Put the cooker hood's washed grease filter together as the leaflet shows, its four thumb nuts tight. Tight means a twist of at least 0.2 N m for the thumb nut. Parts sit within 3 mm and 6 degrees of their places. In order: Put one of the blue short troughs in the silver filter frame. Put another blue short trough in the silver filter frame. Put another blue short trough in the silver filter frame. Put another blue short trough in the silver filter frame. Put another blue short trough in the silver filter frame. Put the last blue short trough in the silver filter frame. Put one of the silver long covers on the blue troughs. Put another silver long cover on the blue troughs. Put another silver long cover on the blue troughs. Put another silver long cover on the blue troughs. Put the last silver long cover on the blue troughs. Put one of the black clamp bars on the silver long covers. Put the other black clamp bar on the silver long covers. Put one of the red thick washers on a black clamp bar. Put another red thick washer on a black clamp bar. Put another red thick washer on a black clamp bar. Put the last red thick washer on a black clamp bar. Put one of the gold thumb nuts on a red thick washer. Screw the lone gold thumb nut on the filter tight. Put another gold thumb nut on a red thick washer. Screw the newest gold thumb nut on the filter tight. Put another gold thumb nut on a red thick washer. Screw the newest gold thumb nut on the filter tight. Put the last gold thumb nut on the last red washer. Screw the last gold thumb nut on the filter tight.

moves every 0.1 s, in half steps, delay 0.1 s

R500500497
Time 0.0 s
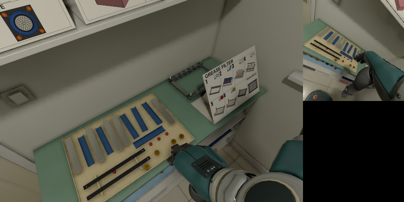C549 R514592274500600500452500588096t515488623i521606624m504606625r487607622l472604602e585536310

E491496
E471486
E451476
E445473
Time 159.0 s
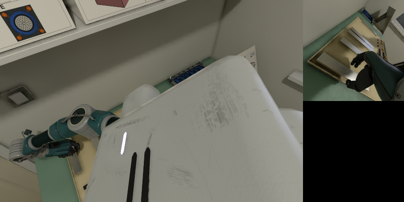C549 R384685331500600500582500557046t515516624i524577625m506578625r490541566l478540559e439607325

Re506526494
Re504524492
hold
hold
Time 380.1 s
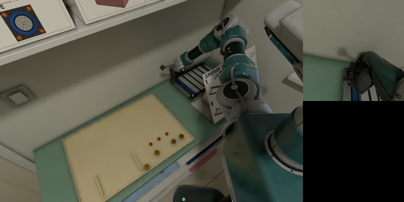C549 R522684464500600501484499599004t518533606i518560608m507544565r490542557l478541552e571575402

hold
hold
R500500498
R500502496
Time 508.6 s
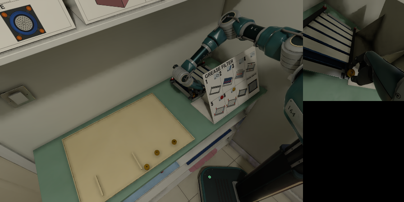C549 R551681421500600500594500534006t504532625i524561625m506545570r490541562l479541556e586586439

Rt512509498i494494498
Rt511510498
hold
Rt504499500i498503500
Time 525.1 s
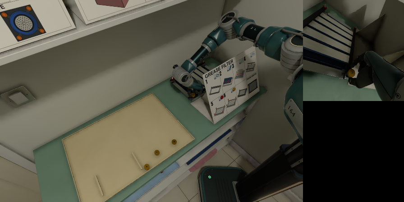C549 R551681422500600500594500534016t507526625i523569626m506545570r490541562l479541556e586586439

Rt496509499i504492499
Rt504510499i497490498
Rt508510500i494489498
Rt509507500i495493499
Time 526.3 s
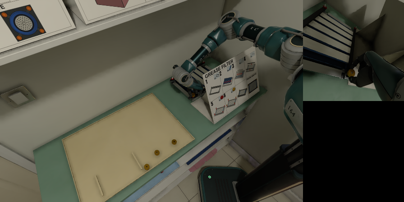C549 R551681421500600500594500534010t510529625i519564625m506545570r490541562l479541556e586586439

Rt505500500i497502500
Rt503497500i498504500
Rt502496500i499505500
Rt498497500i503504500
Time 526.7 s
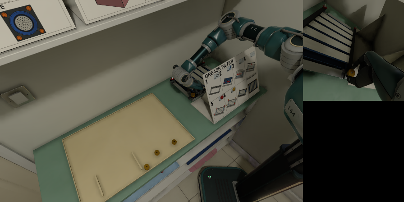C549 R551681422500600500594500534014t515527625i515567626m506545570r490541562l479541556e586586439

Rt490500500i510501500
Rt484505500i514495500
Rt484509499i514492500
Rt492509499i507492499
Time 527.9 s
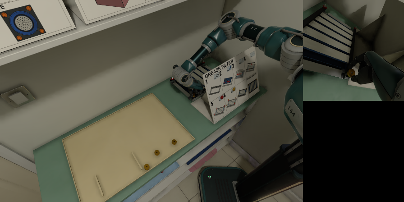C549 R551681422500600500594500534004t502533625i526560626m506545570r490541562l479541556e586586439

Rt513508498i493495497
Rt513509498i494493498
Ri495492498
Rt509511497
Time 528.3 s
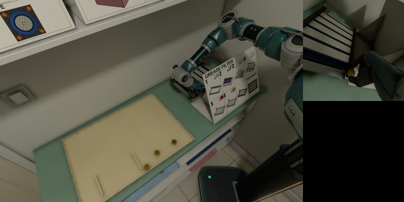C549 R551681421500600500594500534011t511529625i517564626m506545570r490541562l479541556e586586439

Rt504499499i498503500
Rt502496499i499506500
Rt499496500i501505500
Rt493498500i507502500
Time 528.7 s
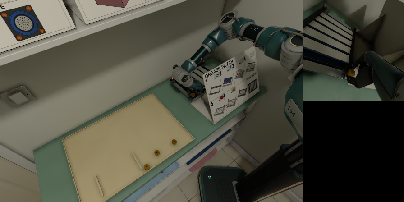C549 R551681422500600500594500534015t516526625i515568626m506545570r490541562l479541556e586586439

Rt486503500i513497500
Rt484508500i515493500
Rt489509500i511492500
Rt498510499i503492499
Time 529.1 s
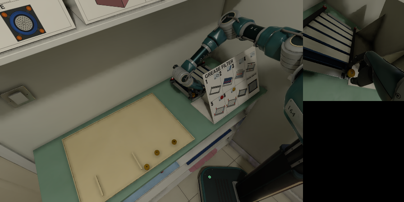C549 R551681422500600500594500534011t500529625i530565626m506545570r490541562l479541556e586586439

Rt506511499i496490498
Rt508511499i493490497
Rt509507500i495494498
Rt509506500
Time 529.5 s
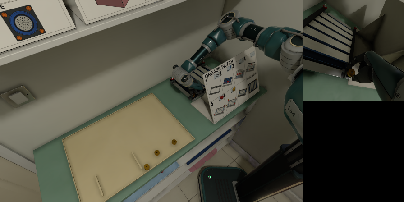C549 R551681421500600500594500534002t500535625i528559625m506545570r490541562l479541556e586586439

Rt510506499i495495498
Rt511506499i494495498
Rt512506498i493496498
Rt513507498i494495498
Rt513509498i494494498
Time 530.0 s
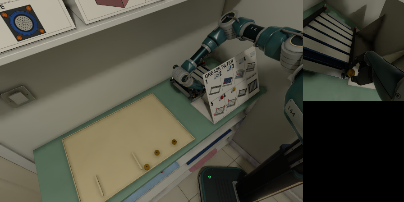C549 R551681421500600500594500534007t504531625i524562626m506545570r490541562l479541556e586586439

Rt512510497i495493497
Rt510511497
Rt505500500i497502500
Rt503497500i498505500
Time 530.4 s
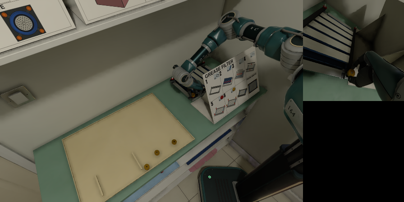C549 R551681421500600500594500534011t513529625i516565625m506545570r490541562l479541556e586586439

Rt502496500i499505500
Rt496497500i504504500
Rt488501500i510500500
Rt483506500i515495500
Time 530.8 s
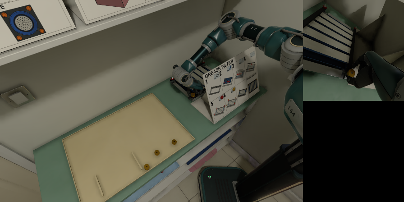C549 R551681422500600500594500534017t515525625i516570625m506545570r490541562l479541556e586586439

Rt486509499i514492500
Rt494509499i506491500
Rt503510500i498490499
Rt508510500i494489498
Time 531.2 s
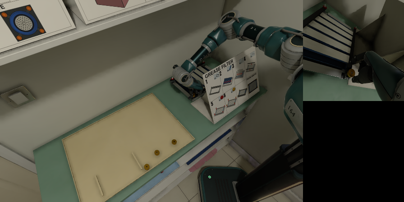C549 R551681422500600500594500534006t498532625i532563626m506545570r490541562l479541556e586586439

Rt510507500i495493498
hold
Rt509506500i495495498
Rt510506499i494495498
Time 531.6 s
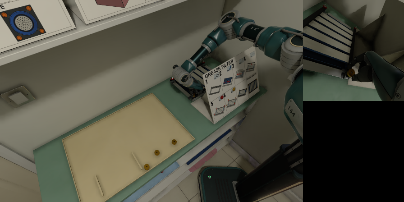C549 R551681421500600500594500534002t501534625i529558626m506545570r490541562l479541556e586586439

Rt512506498i494496497
Rt513506498i493495497
Rt513508497i493494497
Rt513509498i494493498
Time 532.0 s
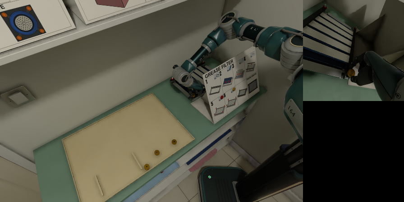C549 R551681421500600500594500534008t505531625i523562625m506545570r490541562l479541556e586586439

Ri496492498
Rt506501500i497502500
Rt503498500i498504500
Rt502496499i499505500
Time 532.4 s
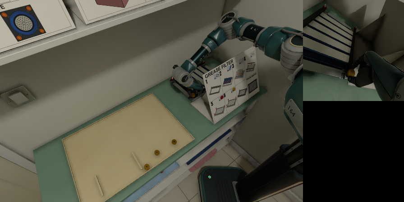C549 R551681421500600500594500534012t514528625i516565626m506545570r490541562l479541556e586586439

Rt499497499i502504500
Rt492499500i508501500
Rt485504500i514496500
Rt484508500i515493500
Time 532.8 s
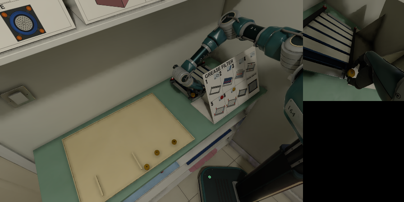C549 R551681422500600500594500534017t513525625i518570626m506545570r490541562l479541556e586586439

Rt490509500i509492500
Rt500510500i501491499
Rt507511500i495490498
Rt509510499i494490497
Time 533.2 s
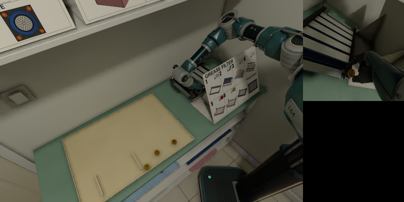C549 R551681422500600500594500534004t498533625i532561626m506545570r490541562l479541556e586586439

Rt509507500i495494498
Rt509506499i495495498
Rt510505499i495495498
Rt511506499i494496498
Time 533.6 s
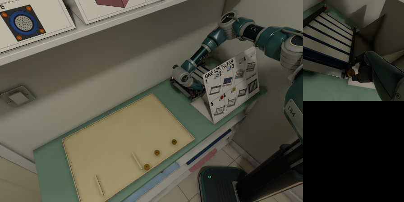C549 R551681421500600500594500534002t501534625i528559625m506545570r490541562l479541556e586586439

Rt512506498i493496497
Rt513507498i493495498
Rt513509498i494494498
Rt511510497i495493498
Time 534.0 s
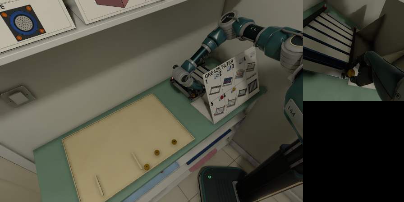C549 R551681422500600500594500534009t507530625i521563625m506545570r490541562l479541556e586586439

Rt509511497
Rt505499500i498503500
Rt503496500i499506500
Rt500496500i500505500
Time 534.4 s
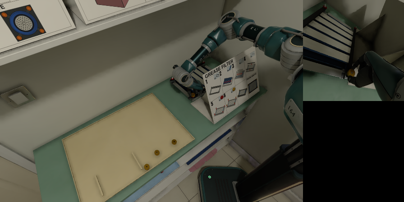C549 R551681421500600500594500534012t515528625i515565626m506545570r490541562l479541556e586586439

Rt494498500i505503500
Rt487502500i512498500
Rt484507500i516494500
Rt488509499i512492500
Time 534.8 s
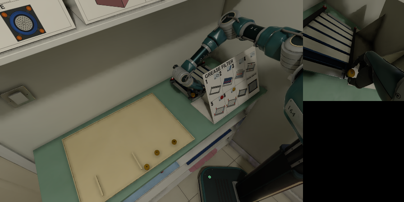C549 R551681422500600500594500534017t510525625i520569626m506545570r490541562l479541556e586586439

Rt496510499i504492499
Rt504510499i497490498
Rt508510500i494489498
R502500498t509507500i495493499
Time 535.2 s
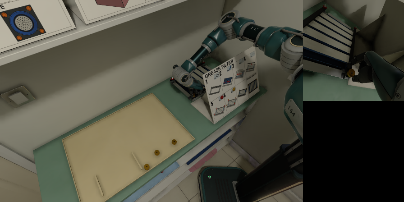C549 R551681421500600500594500534003t499534625i530559625m506545570r490541562l479541556e586586439

Rt509506500
Rt509506499i495495498
Rt510506498i494495497
Rt512506498i494496497
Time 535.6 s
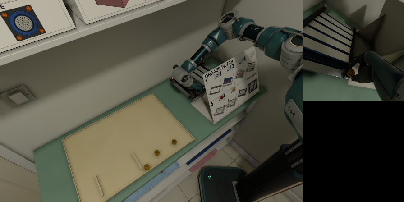C549 R551681421500600500594500534003t501534625i528559626m506545570r490541562l479541556e586586439

Rt513507498i493495497
Rt513508498i493494498
Rt512509498i494493498
Rt510510498
